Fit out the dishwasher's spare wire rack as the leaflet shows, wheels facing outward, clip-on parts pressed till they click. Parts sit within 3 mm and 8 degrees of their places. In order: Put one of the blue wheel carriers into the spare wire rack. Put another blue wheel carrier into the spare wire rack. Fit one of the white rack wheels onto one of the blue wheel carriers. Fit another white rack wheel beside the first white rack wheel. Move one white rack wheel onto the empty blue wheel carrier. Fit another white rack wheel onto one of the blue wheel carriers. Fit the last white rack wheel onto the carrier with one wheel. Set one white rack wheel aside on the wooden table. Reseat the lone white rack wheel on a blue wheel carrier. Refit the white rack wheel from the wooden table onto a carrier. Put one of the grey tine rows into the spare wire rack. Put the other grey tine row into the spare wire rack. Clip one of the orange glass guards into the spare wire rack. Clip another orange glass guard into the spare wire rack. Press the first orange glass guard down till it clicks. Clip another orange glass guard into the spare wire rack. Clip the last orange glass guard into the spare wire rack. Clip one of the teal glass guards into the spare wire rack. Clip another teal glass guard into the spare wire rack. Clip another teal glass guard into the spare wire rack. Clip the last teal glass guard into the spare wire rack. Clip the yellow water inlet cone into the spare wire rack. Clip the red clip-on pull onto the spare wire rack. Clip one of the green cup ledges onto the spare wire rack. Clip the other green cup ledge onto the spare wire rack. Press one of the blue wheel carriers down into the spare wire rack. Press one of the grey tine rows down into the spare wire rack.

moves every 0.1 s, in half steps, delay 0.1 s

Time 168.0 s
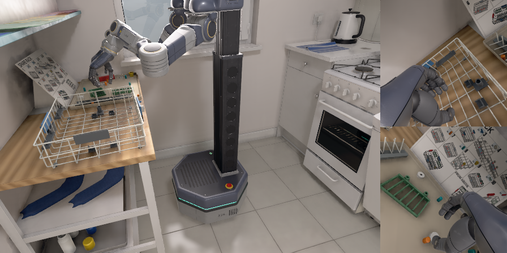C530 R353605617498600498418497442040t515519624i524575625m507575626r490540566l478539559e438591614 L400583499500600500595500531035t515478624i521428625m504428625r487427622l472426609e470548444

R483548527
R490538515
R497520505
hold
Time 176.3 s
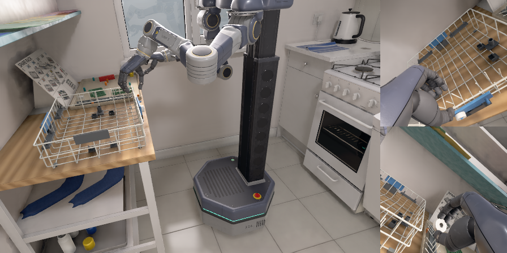C530 R434584541433571478433429477020t515529624i523565625m506564625r490543556l478542551e545606590 L438583476500600500595500531035t515478624i521428625m504428625r487427622l472426609e507548421

Re488502516
Re489502514
Re488500516
hold
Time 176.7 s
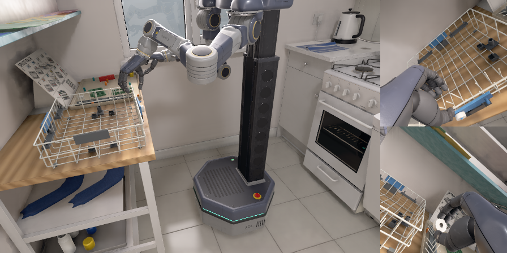C530 R434584541433571477433429477020t515529624i523565625m506564625r490543556l478542551e543606594 L438583476500600500595500531035t515478624i521428625m504428625r487427622l472426609e507548421

Re490500515
R503500499e488498521
R510504489497500505500e499496521 L504502497
R514508480497502512500e511492523 L506504492
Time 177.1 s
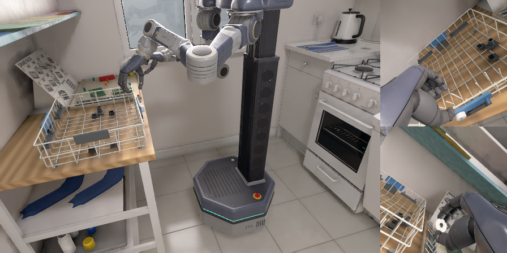C530 R434584540433570477433429477020t515529624i523565625m506564625r490543556l478542551e541605598 L438583476500600500595500531035t515478624i521428625m504428625r487427622l472426609e507548421

R519512469496502518500e517492519 L509504486
R524514460492500521500 L510504485
R527518458492500521500 L508506484
R527518458492500521500 L506504483
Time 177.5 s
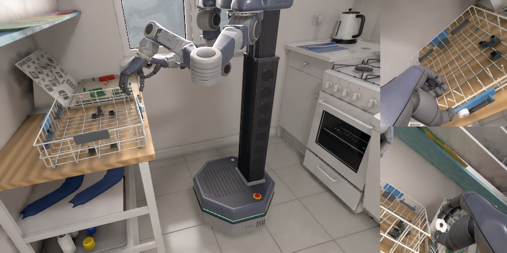C530 R438587533424560475443420481020t515529624i523565625m506564625r490543556l478542551e545604602 L440584473500600500595500531035t515478624i521428625m504428625r487427622l472426609e510549419

R526520459494500522500e496498509 L506504483
R526518455493500523500 L509506482
R528516447490500526500 L510508480
R527520444489502528500 L510508478
